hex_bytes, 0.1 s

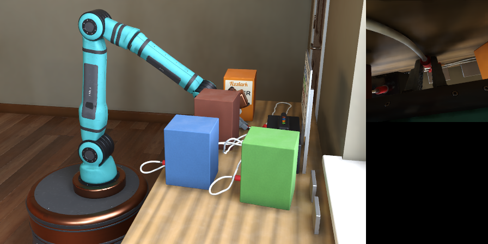R 251 700 1700, 76 64 -13, 17 0 99, 16. Base. Camera 717, -1 37 93, 100 2 0

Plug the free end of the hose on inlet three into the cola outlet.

7F17FC7F1800800800FF9800800800
